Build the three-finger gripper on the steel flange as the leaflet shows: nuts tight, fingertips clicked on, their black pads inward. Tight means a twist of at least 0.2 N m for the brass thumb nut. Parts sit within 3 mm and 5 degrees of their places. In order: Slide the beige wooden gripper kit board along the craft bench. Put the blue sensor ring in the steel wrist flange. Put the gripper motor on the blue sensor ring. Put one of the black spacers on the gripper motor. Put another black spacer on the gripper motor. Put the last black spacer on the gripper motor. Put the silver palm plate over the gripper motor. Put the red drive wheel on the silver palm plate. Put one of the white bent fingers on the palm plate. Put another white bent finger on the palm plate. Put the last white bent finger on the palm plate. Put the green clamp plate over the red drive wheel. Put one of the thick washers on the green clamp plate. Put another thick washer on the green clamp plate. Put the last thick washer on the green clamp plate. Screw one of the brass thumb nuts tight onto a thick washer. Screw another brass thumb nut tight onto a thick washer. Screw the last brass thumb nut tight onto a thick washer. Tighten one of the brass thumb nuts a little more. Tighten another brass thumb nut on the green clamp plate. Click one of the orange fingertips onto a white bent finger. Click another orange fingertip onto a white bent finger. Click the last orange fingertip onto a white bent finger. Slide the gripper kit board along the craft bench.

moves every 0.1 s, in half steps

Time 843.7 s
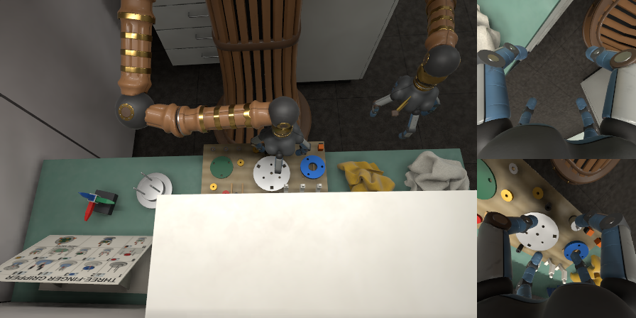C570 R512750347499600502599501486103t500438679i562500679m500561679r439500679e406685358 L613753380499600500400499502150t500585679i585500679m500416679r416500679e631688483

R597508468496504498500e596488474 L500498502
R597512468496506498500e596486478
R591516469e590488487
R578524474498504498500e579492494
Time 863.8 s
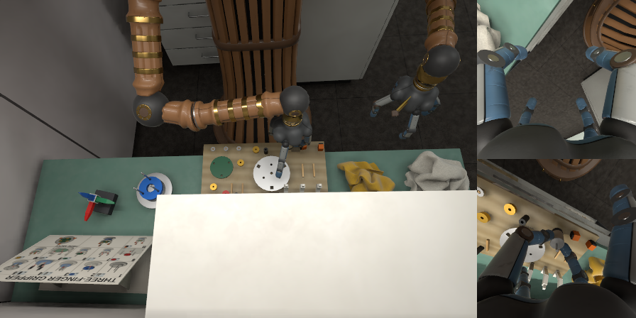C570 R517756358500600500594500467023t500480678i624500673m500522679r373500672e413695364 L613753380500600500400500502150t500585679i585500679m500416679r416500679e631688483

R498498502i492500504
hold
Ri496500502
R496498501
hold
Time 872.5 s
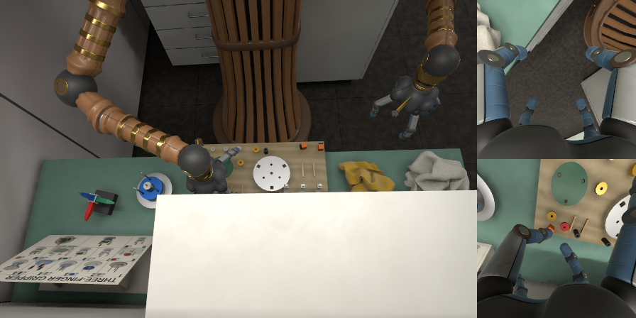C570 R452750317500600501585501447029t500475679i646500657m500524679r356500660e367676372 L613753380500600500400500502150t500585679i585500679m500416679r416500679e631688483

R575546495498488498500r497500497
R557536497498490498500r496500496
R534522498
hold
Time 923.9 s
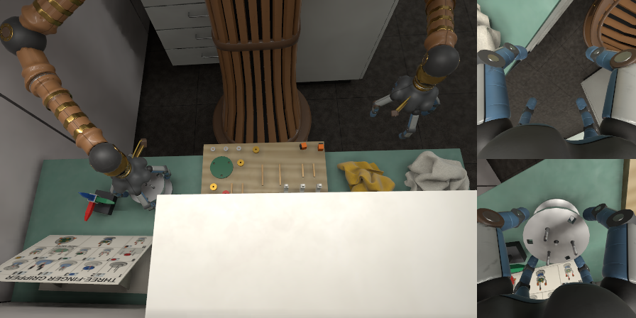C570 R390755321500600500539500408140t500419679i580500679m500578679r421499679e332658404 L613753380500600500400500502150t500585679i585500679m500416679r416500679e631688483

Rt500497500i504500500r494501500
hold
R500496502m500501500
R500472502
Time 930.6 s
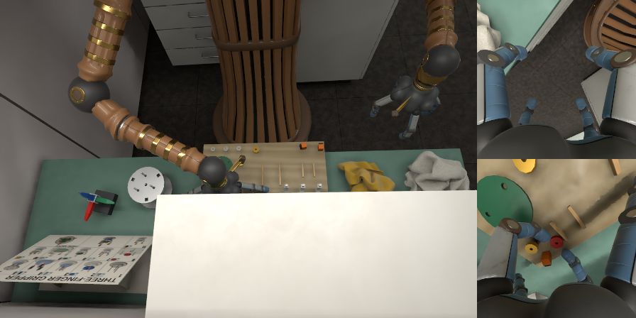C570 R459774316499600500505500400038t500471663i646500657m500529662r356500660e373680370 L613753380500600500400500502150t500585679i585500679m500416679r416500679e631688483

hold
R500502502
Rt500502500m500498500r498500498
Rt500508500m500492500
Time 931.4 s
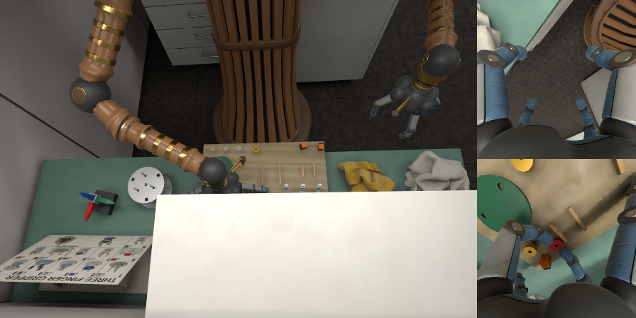C570 R459775316499600500506500400024t500478662i645500659m500522662r358500661e373681370 L613753380500600500400500502150t500585679i585500679m500416679r416500679e631688483

Ri492500506r506500505
Ri492500506r506500505
Ri492500506r505500504
Ri492500506
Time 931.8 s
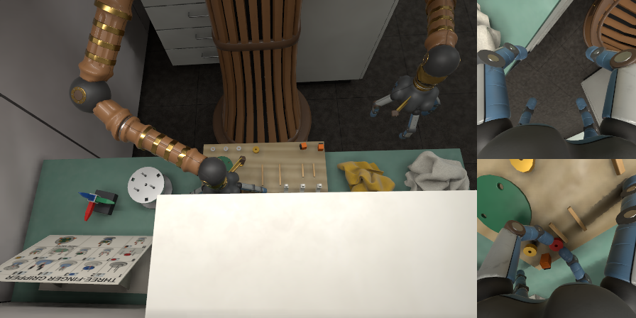C570 R459775316500600500506500400022t500479662i638500664m500520661r365500667e373681371 L613753380500600500400500502150t500585679i585500679m500416679r416500679e631688483

Ri492500506
hold
Ri492500506r501500501
hold
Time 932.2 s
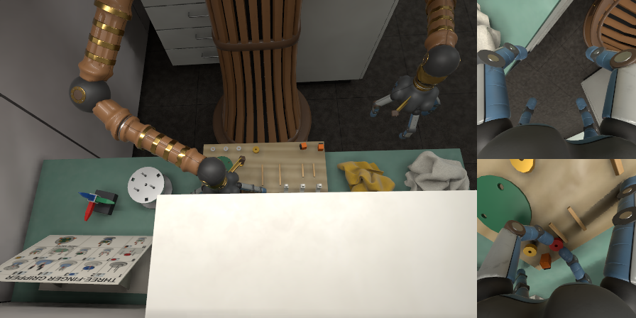C570 R459775316501600500506500400022t500479662i636500666m500520661r367500668e373681371 L613753380500600500400500502150t500585679i585500679m500416679r416500679e631688483

Ri495500503
hold
hold
hold
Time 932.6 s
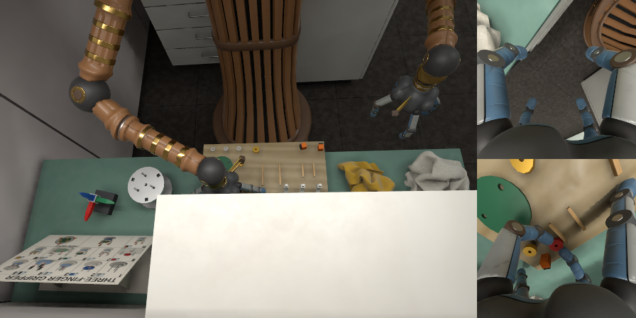C570 R459775316502600500506500400022t500479662i633500668m500520661r368500669e372681371 L613753380500600500400500502150t500585679i585500679m500416679r416500679e631688483

R496502501
R496496501
R496488501
R498484502
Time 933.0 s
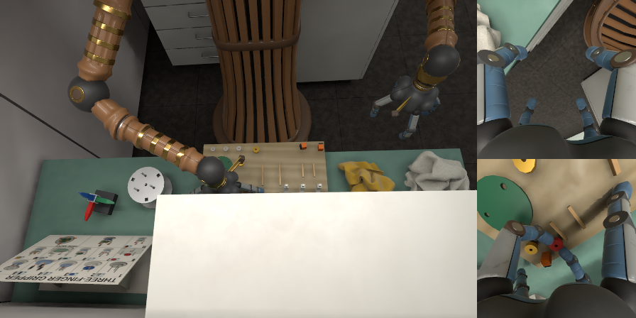C570 R459773316501600500505500400022t500479662i628500672m500520661r368500669e372681371 L613753380500600500400500502150t500585679i585500679m500416679r416500679e631688483

R498482502
R498472502
R500466502
R500478502
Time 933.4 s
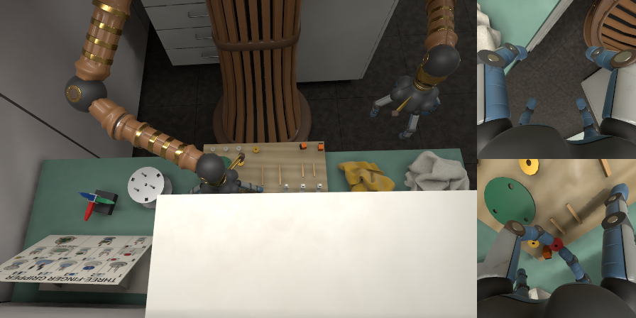C570 R459767316500600500506500400022t500479662i626500673m500520661r368500669e371679370 L613753380500600500400500502150t500585679i585500679m500416679r416500679e631688483

R498492502
hold
hold
R477478503500504500500
R455456506500510500500e460478515
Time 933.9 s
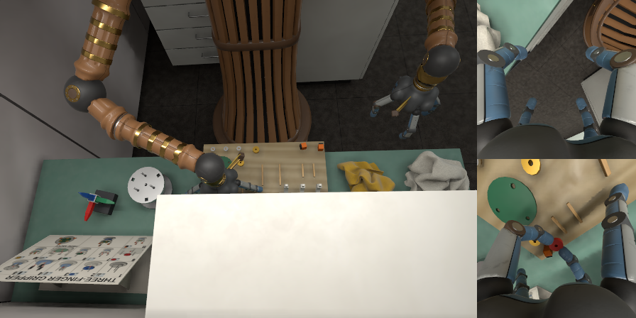C570 R459767316499600500505500400022t500479662i626500673m500520661r368500669e370678370 L613753380500600500400500502150t500585679i585500679m500416679r416500679e631688483

R437440506500514498500e447470522
R429432507500514498500e444468527
R422430508502516500500e441468533
R418436508502516500500e445470535
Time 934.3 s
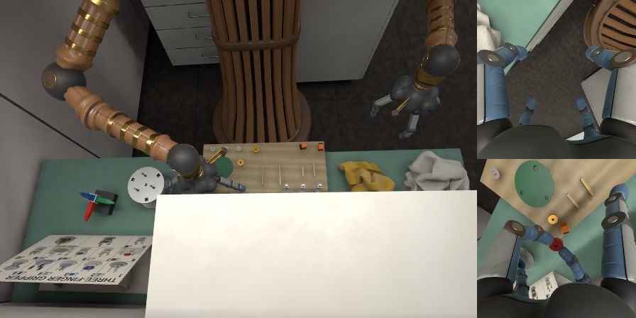C570 R442751318500600499493499400022t500479662i626500673m500520661r368500669e357671377 L613752380500600500400500502150t500585679i585500679m500416679r416500679e631688483

R414446507502516500500e444474541
R406454508502516500500e446474548
R402466510502516500500e447478554
R400478510500516500500e453482557
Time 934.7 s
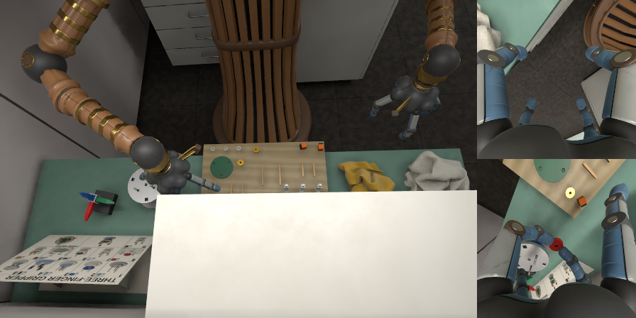C570 R422741319501600500481500402022t500479662i626500673m500520661r368500669e344665389 L613753380500600500400500502150t500585679i585500679m500416679r416500679e631688483

R398490509500516500500i506500496m501498499e457486557
R396496509502514502500
R398504509502514502500
R404512508500514500500
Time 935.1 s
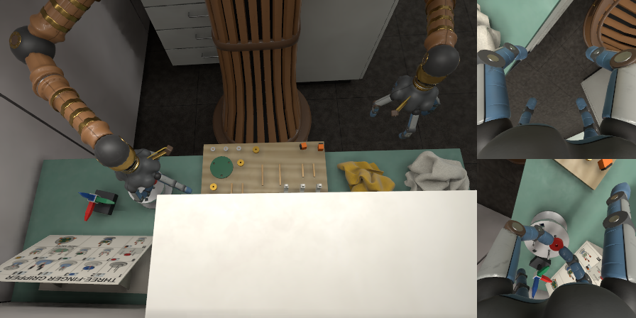C570 R400740321500600500470500405022t500479662i627500672m500521662r368500669e335663402 L613752380500600500400500502150t500585679i585500679m500416679r416500679e631688483

R433530508500514500500e485506538
R463546505500512500500
R487548504
R498538502
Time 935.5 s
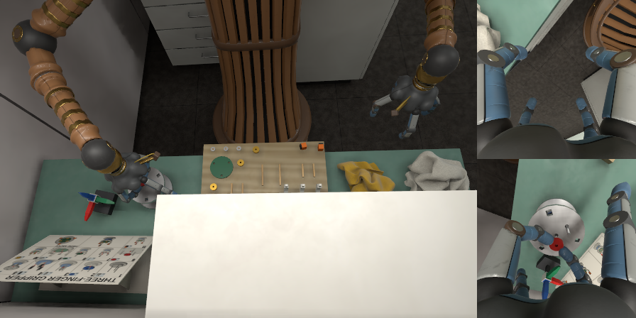C570 R390749322501600500462501407022t500479662i628500672m500521662r368500669e333666409 L613752380500600500400500502150t500585679i585500679m500416679r416500679e631688483

R500520502500500502500
hold
hold
hold
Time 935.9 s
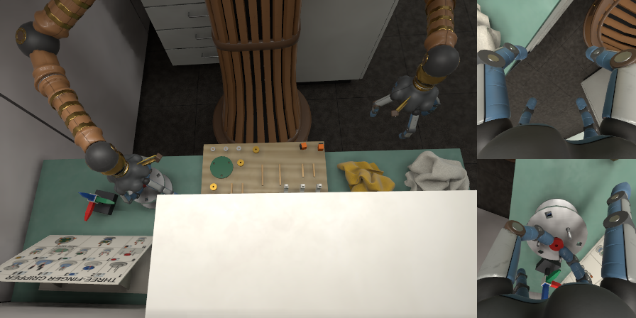C570 R390752322500600500462501407022t500479662i628500672m500521662r368500669e334668409 L613753380500600500400500502150t500585679i585500679m500416679r416500679e631688483

R502504502
R502510502498500502500
R502510502t500503499m499497499
R502508502
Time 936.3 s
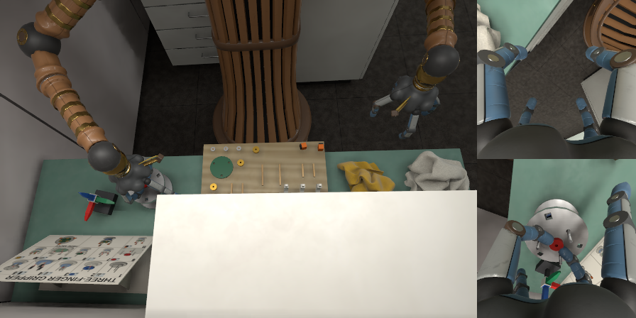C570 R390754322500600500462500407022t500479662i628500672m500521662r368500669e334669409 L613753380500600500400500502150t500585679i585500679m500416679r416500679e631688483

R500510502
R500510502
R500506502
hold
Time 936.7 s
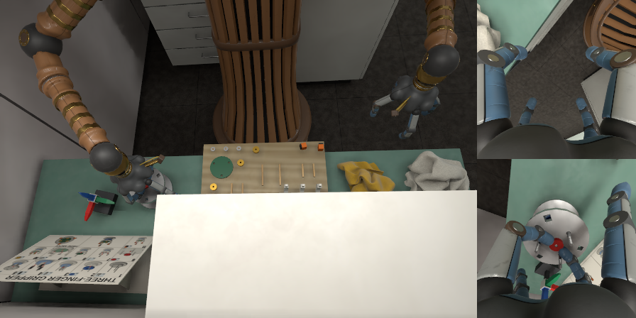C570 R390755322500600499462499407022t500480662i628500672m499521662r368500669e335670409 L613753380500600500400500502150t500585679i585500679m500416679r416500679e631688483

hold
Rt500501499i502500499m500498499
Rt500500501i501500500m500499500
Rt500499500m500501500
Rt500498500m500502500
Rt500497500m500503500
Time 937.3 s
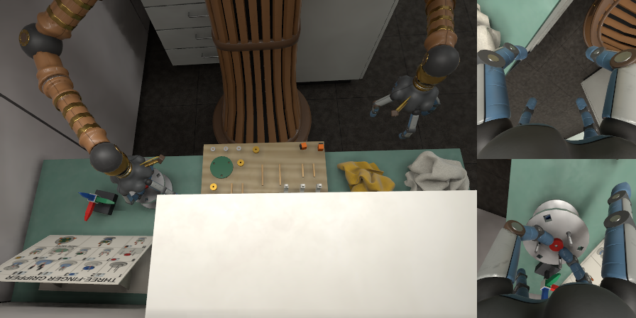C570 R390755322500600499462499407023t500479661i628500672m499522662r368500669e335670409 L613753380500600500400500502150t500585679i585500679m500416679r416500679e631688483

Rt500496501m500504501
Rt500493501i508500494m500507501r494500496
Rt500492502i512500491m501508502r492500494
Rt500493502i509500493m501508502
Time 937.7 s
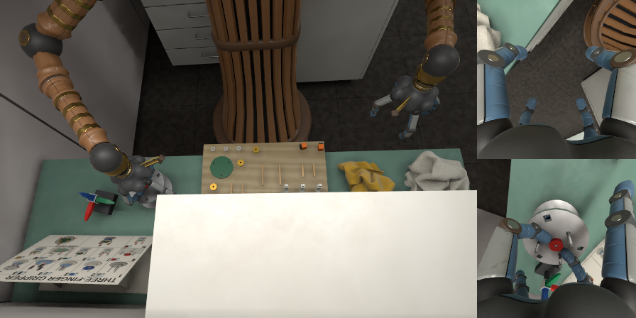C570 R390755322500600499462499407036t500472661i632500669m500528662r362500665e335670409 L613753380500600500400500502150t500585679i585500679m500416679r416500679e631688483

Rt500494503i514500488m501506502r495500496
R500486504m501505502r495500495
R500456504t500500501i512500490m500499500r494500495e491476495
R508440501500494500500t500505498i505500496m500494497r499500499e490466487
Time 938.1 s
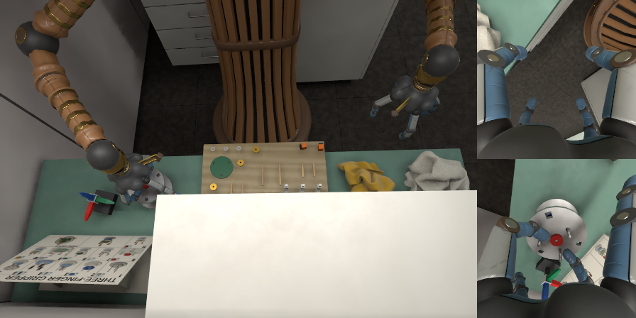C570 R390749322499600499463499407042t500469663i640500663m500531663r359500662e334667409 L613752380500600500400500502150t500585679i585500679m500416679r416500679e631688483

R528444502500486500500i499500501m500493497r503500502e497472477
R546468502500476500500t500501500i506500495m500500501r496500496e506482467
R557494499500468500500i505500496m500502502r491500492
R559514499502468500500i505500496
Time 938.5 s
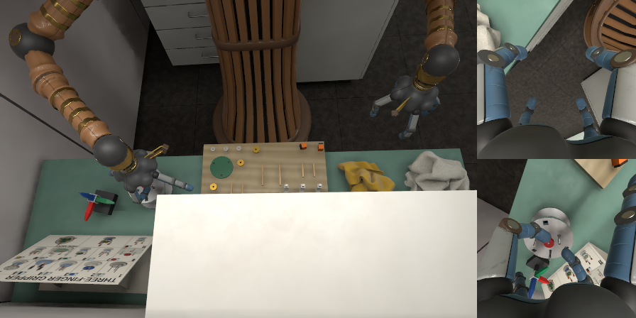C570 R399744322499600499479499402036t500472662i643500660m500528662r360500663e334663403 L613753380500600500400500502150t500585679i585500679m500416679r416500679e631688483

R561524500502474498500i503500497
R544522502500482498500r497500497
R520510502
Ri504500496
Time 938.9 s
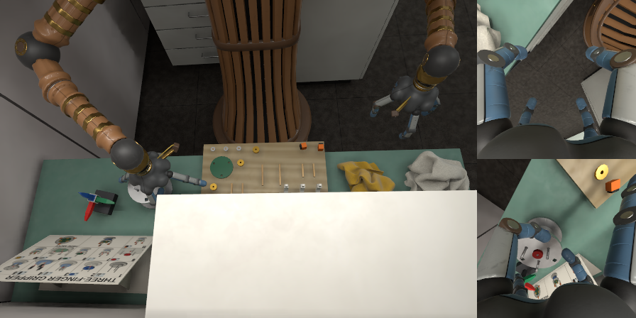C570 R408748321500600500493500400037t500472662i643500660m500528663r356500660e338665398 L613753380500600500400500502150t500585679i585500679m500416679r416500679e631688483

Rr497500497
hold
Rt500496503m500504503
Rt500483511m500516510
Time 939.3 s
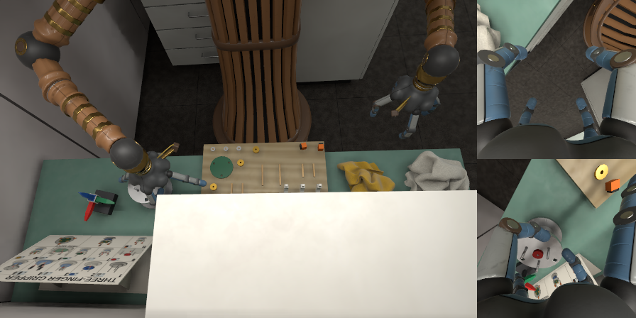C570 R408748321500600500493500400043t500469665i643500660m500531665r357500660e338665398 L613753380500600500400500502150t500585679i585500679m500416679r416500679e631688483

Rt500457520m500550519
Rt500436515m500565515
Rt500449505m500553505
Rt500470497m500530497
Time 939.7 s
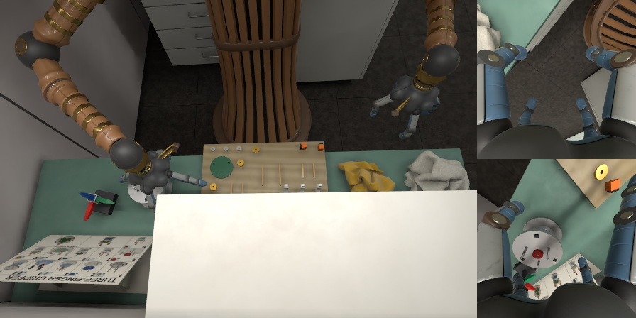C570 R408748321500600500493500400174t500403682i643500660m500597682r357500660e338666398 L613753380500600500400500502150t500585679i585500679m500416679r416500679e631688483

Rt500484496m500517496
Rt500493498
Rt500495498
Rt500499499
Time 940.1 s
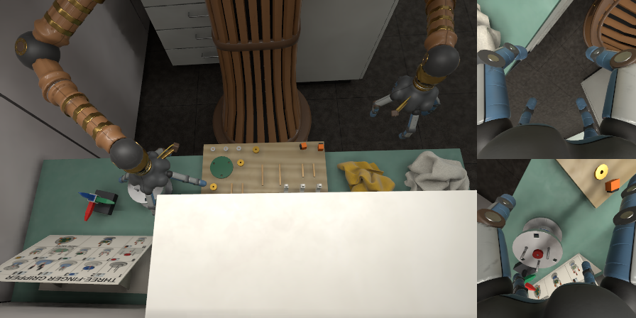C570 R408748321500600500493500400195t500392679i643500660m500609679r357500660e338665398 L613753380500600500400500502150t500585679i585500679m500416679r416500679e631688483

R504498502500498500500t500505500i503500497m500498500r497500497
R528490502500488500500t500514500m500492500e509490477
R556484501500480500500t500512500m500488500e519488458
R577480500500474502500t500507499m500489499r497500497e529490445
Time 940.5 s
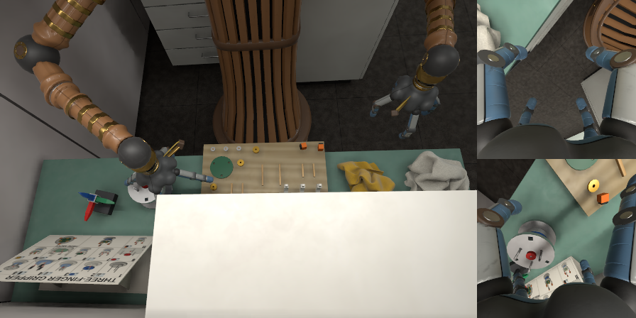C570 R416746321500600500503500400174t500405679i642500661m500599679r357500660e340664394 L613752380500600500400500502150t500585679i585500679m500416679r416500679e631688483

R587480499500468500500t500504499m500489499e536492440
R589480499500468500500t500504500m500489500e540492439
R587482501500468500500t500505500m500488500e544492439
R587486501500468500500t500507500m500487500e548494440
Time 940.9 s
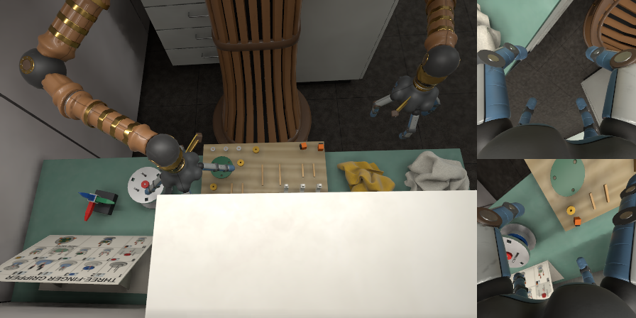C570 R436742321499600500528500404154t500411679i642500661m500584679r358500661e349662380 L613753380500600500400500502150t500585679i585500679m500416679r416500679e631688483

R587490499500468498500t500508500m500488500e552494440
R589494499500468498500t500508500m500488500e556496442
R589496499498468500500t500507500m500488500e562498443
R589498501498470500500t500507500m500488500e563496445
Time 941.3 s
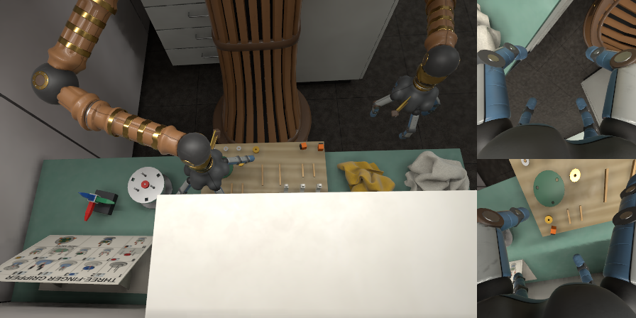C570 R456741320499600500551500414128t500421679i642500661m500569679r358500661e361661367 L613753380500600500400500502150t500585679i585500679m500416679r416500679e631688483

R589498501500470498500t500508500m500488500
R589498499500468498500t500509500m500488500
R587498499498468498500t500510500m500488500
R587498501498468500500t500512500m500488500e574494457
